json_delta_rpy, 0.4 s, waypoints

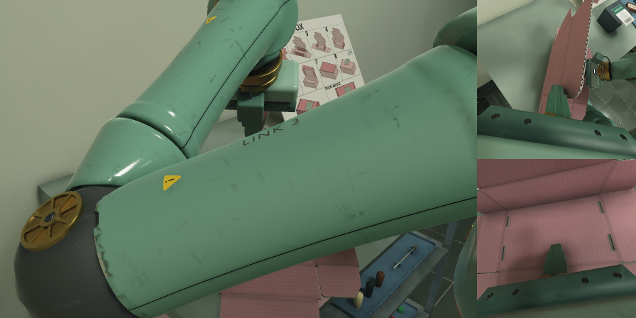R 440 -10 838, 44 48 -76, 74 -67 0, 0. L 434 123 1052, 37 -41 -83, -75 -67 -1, 0. Base. Camera 42 533 1290, 64 -62 -45, -70 -72 1

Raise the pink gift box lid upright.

{"right": {"position": {"x": 0.5, "y": 1.4, "z": -4.3}, "rotation": {"roll": -0.3, "pitch": 0.5, "yaw": 0.1}}, "left": {"position": {"x": -46.3, "y": -41.1, "z": -19.4}, "rotation": {"roll": 1.1, "pitch": 1.6, "yaw": 0.2}}, "base": {"forward": 0.3, "left": 0.2, "turn_left": -0.1}}
